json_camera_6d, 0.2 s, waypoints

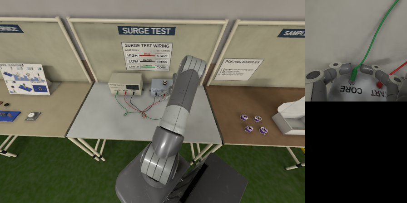R 192 -36 1150, -2 50 86, -99 9 -8, 18, tips 0 -22 158, 30 125 156, 0 19 160, -30 123 158. Base. Head -45 50. Camera 895, 0 -64 -77
{"arm": {"position": [0.192, -0.036, 1.150], "rotation": [0.117, 0.860, -0.497, -0.993, 0.092, -0.075], "gripper": 0.018, "thumb": [0.000, -0.022, 0.158], "index": [0.030, 0.125, 0.156], "middle": [0.000, 0.019, 0.160], "ring": [-0.030, 0.123, 0.158]}, "base": [0.000, 0.000, 0.000], "head": [-0.785, 0.872]}

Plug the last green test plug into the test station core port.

{"arm": {"position": [0.192, -0.036, 1.152], "rotation": [0.117, 0.860, -0.497, -0.993, 0.092, -0.075], "gripper": 0.009, "thumb": [0.000, -0.017, 0.158], "index": [0.030, 0.125, 0.156], "middle": [0.000, 0.015, 0.160], "ring": [-0.030, 0.125, 0.157]}, "base": [0.000, 0.000, 0.000], "head": [-0.784, 0.872]}
